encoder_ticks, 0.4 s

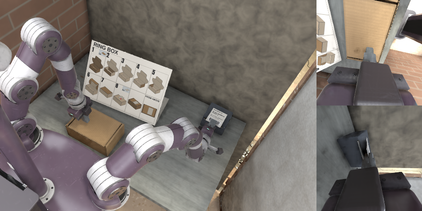R joints 27 52 50 60 -29 -63 -81, 626 -367 960, 98 -1 -21, 21 0 98, 0. L joints -14 20 12 144 -34 -4 -42, 301 118 1000, 11 -7 -99, -99 0 -11, 0. Torso joints 801. Base. Camera -202 -430 2056, 56 24 -79, 49 -87 9
2353,2639,2619,2734,1717,1336,1121,0,1886,2277,2183,3689,1663,2000,1571,0,801,0,0,2048

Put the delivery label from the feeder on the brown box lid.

2358,2569,2633,2781,1706,1331,1127,0,1886,2277,2182,3689,1663,2000,1571,0,801,0,0,2048
